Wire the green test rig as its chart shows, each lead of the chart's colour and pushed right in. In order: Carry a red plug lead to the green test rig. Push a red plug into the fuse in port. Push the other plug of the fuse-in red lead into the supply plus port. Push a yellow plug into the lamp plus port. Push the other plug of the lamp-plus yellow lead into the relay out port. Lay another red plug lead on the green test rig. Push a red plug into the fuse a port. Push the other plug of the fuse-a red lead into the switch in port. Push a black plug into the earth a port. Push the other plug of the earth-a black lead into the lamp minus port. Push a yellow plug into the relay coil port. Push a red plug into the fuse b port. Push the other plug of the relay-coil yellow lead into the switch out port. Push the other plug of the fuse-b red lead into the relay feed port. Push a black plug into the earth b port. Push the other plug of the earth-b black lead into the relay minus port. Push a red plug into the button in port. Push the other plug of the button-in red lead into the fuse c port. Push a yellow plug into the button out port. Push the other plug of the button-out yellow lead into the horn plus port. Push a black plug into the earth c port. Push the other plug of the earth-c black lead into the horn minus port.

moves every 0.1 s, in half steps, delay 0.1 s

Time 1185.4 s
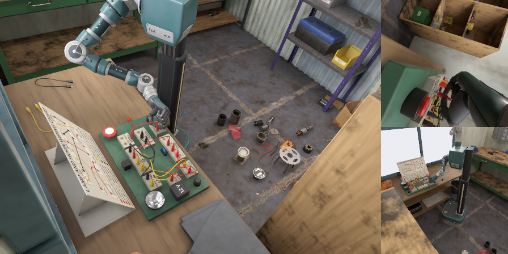C548 R495734458484539409599500483000t518536606i519556608m506543564r490541557l478541552e401692524

R502502506
R502502506
Rm500501500r500501499
hold
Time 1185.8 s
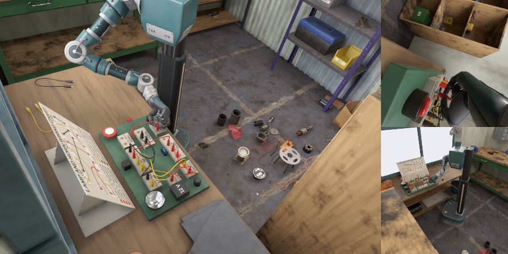C548 R495734459485539409599500483000t518536606i519556608m506544563r490542556l478542551e401693524

hold
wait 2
R503502501
R502504499
hold
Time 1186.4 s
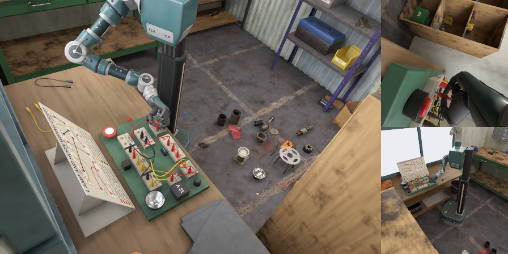C548 R495734459485539409599500483000t518536606i519556608m506545563r490543556l478542551e401693524

hold
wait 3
R503504501
R503506501
hold
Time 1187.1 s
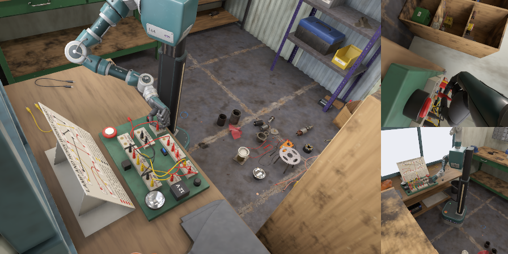C548 R495734459485539409599500483000t517536606i519556608m506545563r490543556l478542551e401693524

hold
hold
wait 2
R502502499
R500504500
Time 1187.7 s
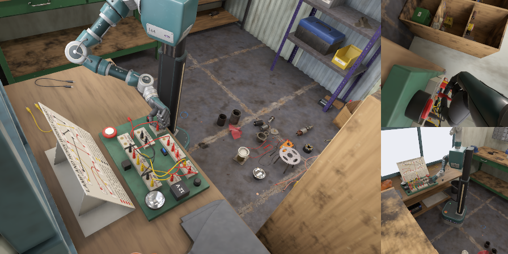C548 R495735459485539409599500483000t517536606i519556608m506545563r490543556l478542551e401693524

hold
hold
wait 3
R503506501t503512494i503487491
hold
